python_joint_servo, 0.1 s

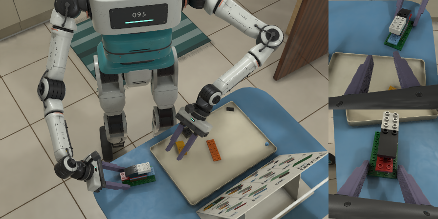R joints 45 21 -34 48 -94 82 -92, 549 -124 17, -5 73 -68, 100 7 0, 62. L joints 73 49 -99 108 -122 30 20, 514 73 100, 42 -55 -72, -79 -61 1, 44. Torso joints 399. Base. Camera 1241 -133 1462, -56 12 -82, 18 98 3
right.servo_j([0.778, 0.374, -0.600, 0.835, -1.648, 1.428, -1.609])
right.gripper.move(0.062)
left.servo_j([1.282, 0.853, -1.732, 1.890, -2.129, 0.529, 0.352])
left.gripper.move(0.044)
torso.move(0.399)
base.move(0.000, 0.000, 0.000)

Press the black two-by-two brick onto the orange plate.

right.servo_j([0.776, 0.372, -0.603, 0.831, -1.652, 1.424, -1.612])
right.gripper.move(0.052)
left.servo_j([1.192, 0.894, -1.650, 1.974, -2.361, 0.663, 0.621])
